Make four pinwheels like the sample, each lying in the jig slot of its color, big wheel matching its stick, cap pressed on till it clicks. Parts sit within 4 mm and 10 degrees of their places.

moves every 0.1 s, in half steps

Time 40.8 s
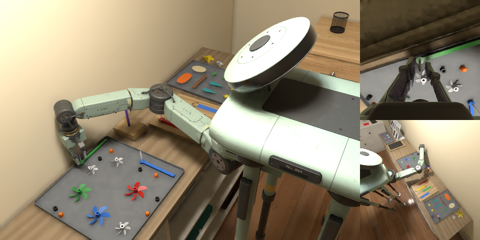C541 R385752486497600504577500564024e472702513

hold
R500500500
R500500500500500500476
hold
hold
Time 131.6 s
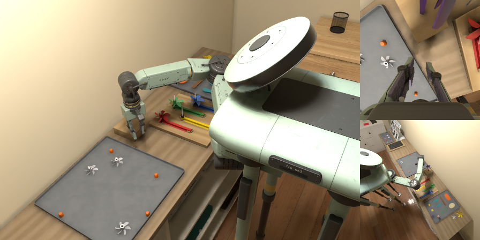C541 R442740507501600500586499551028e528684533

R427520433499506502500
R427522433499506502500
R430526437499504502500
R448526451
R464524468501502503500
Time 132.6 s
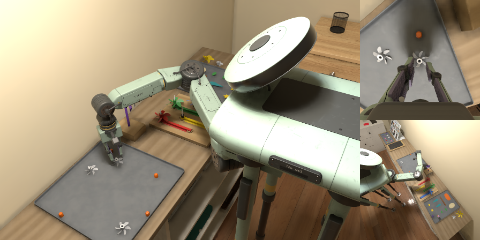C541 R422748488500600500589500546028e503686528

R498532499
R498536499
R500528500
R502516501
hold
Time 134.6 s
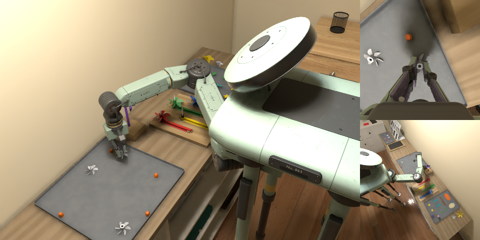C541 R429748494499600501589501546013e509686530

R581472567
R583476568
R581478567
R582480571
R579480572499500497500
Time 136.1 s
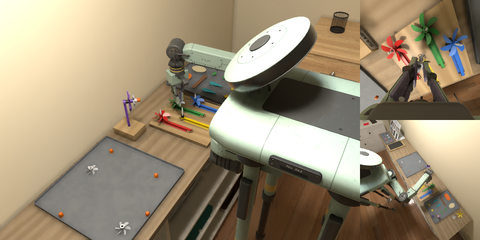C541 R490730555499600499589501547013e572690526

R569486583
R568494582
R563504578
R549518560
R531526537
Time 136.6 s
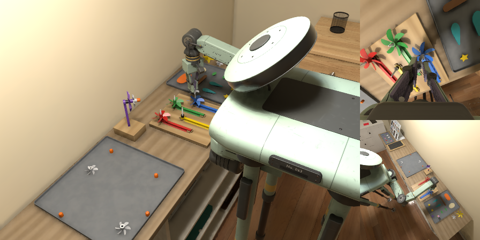C541 R506732574500600499589501546013e577692524

R512520517
hold
hold
hold
R500510500
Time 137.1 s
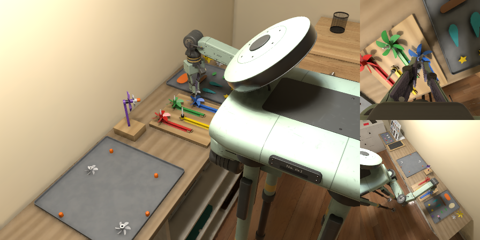C541 R507733576500600500589500546013e578693524

R500524500
R500532500
R500530500
R500526500
R500520500
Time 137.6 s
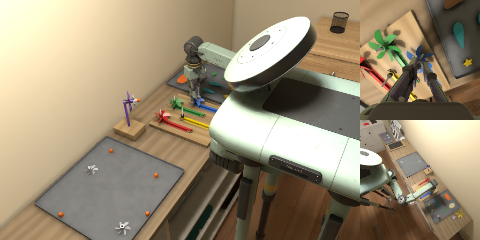C541 R507741576500600500589500546013e579697524

R500512500
hold
hold
R500502500500500500515
hold
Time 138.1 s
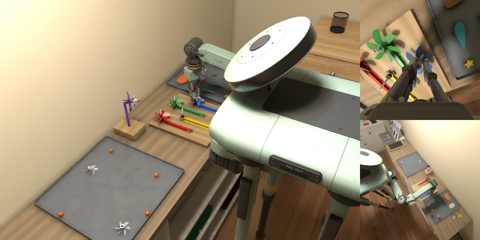C541 R507742576500600500589500546017e579698524

hold
hold
hold
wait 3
R499472497
R493448490
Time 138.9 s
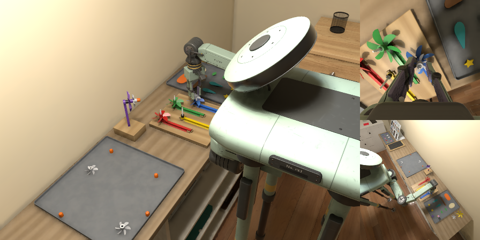C541 R507740576500600500589500546028e579697524

R470446464
R446464437
R434484423
R432498418
R431506417
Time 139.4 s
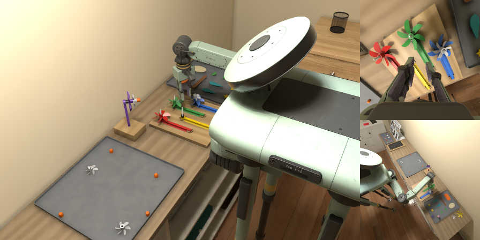C541 R493732559500600501589500546028e574691525

R429512416e468488512
R428516413e460488515
R428516413e455490516
R427514415e447492519
R427514420e441490519
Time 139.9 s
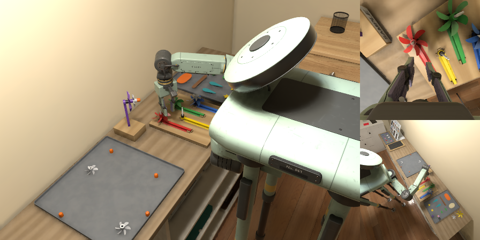C541 R474735537500600501589499546028e563688529

R423516420e430488518
R423516424
R420516425
R418514429
R418514431
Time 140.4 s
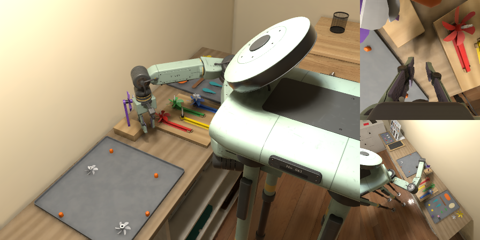C541 R453740516501600500589499546028e541685533

R412514433
R411514436
R412514439
R409514440
R407514439
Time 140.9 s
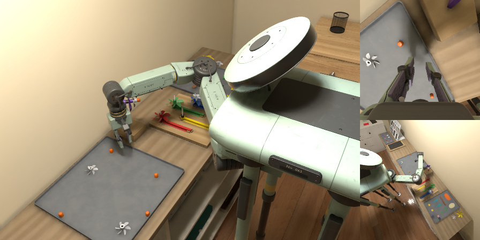C541 R428744498501600500589499546028e512684531

R407514439
R408514442
R409512444
R413512446
R428512455
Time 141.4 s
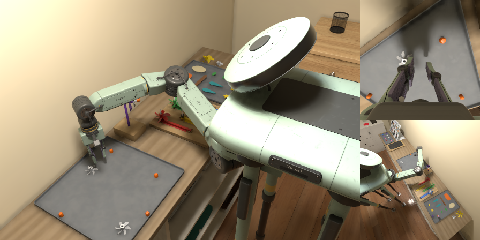C541 R404747482501600500589499546028e485687520

R447508467
R473504483
hold
hold
hold
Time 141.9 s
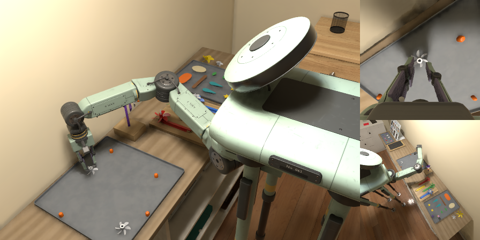C541 R397748477500600500589500546028e478689515

hold
hold
R499516502
R496532503
R497536501
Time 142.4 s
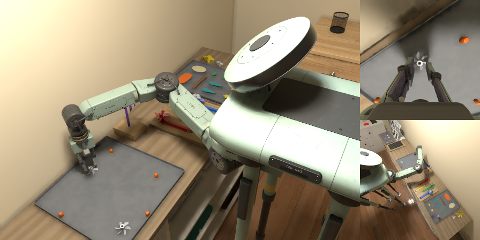C541 R396753478500600500589500546028e478690516

R500530500
R500516500
R500506500
hold
R500500500500500500472
hold
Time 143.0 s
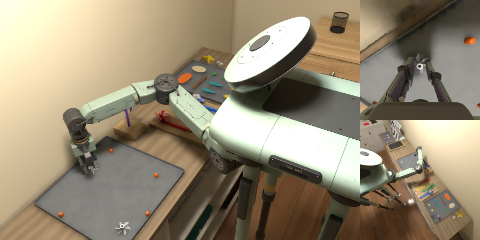C541 R396756478500600500589500546028e478692516

hold
hold
hold
hold
hold
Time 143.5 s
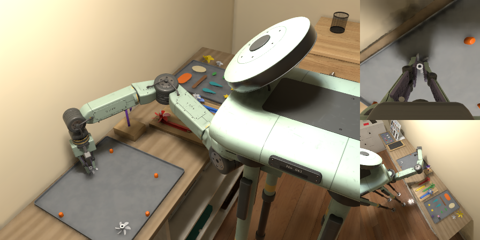C541 R396756478500600500589500546013e478692516

hold
hold
hold
R514480507e514480504
R531462514
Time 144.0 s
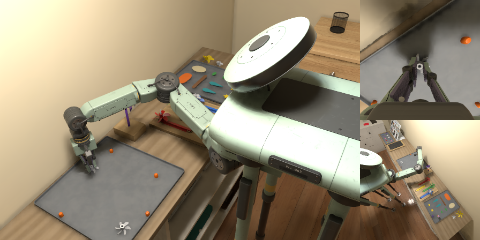C541 R398753479500600500589500546013e479691516

R557458529
R580468542
R594474548
R600476551
R598480550
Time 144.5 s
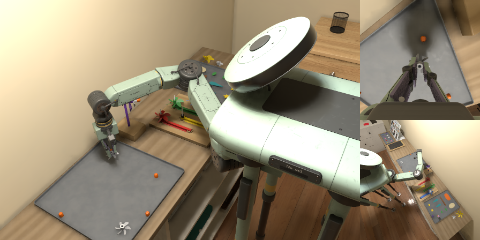C541 R418745489499600500589501546013e501684527

R598482550
R598482550
R598482550
R594482555
R593482561
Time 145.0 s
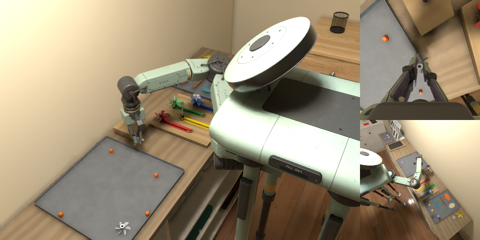C541 R447740504499600500589501546013e530683532

R587480569
R580480575
R573480580
R568480587e575506486
R558480593
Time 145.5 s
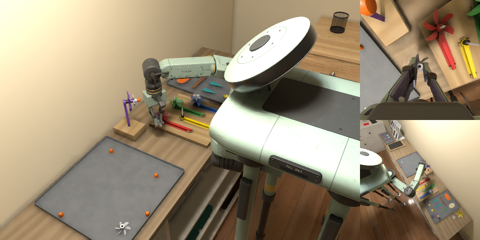C541 R467734525500600500589501546013e554686531

R551480599
R539482600
R531482603
R531484605
R528486606
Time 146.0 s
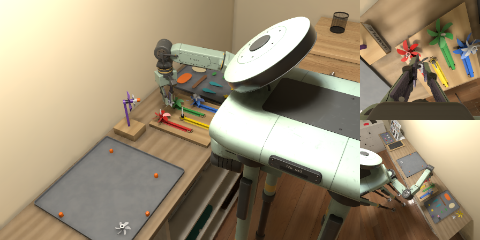C541 R477729553500600499589501546013e562688529

R526494605
R525504602
R520520576
R511528547
R503522521
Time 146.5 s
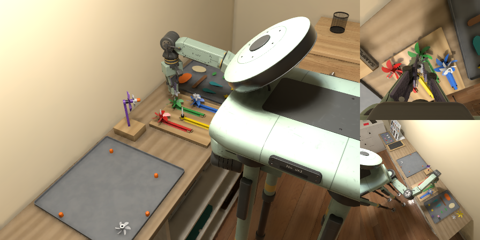C541 R482733573500600500589500546013e560692531

R499508506
hold
hold
R499512502
R499524502
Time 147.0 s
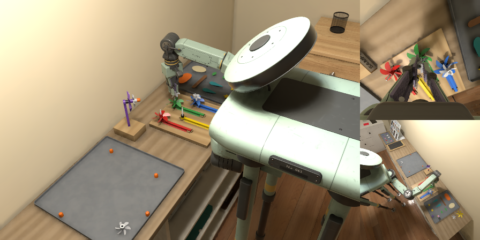C541 R482735573500600500589500546013e560692531

R500532500
R500532500
R500528500
R500520500
R500512500
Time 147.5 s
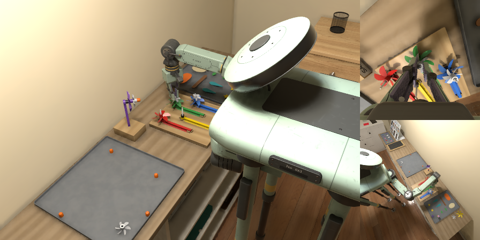C541 R482742573500600500589500546013e561696532

hold
hold
R500500500500500500515
hold
hold
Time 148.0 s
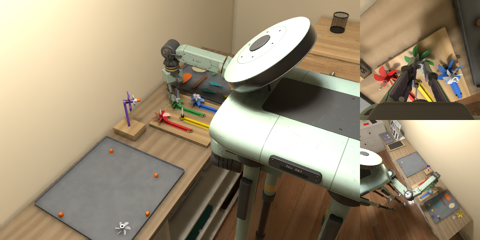C541 R482742574500600500589500546020e561696532

hold
hold
hold
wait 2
R498476495
R496456485
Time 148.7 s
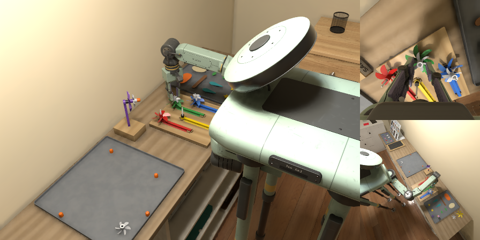C541 R482739573500600500589500546028e561696532

R485458451
R477478417e509476491
R474492400
R474500395
R472504394
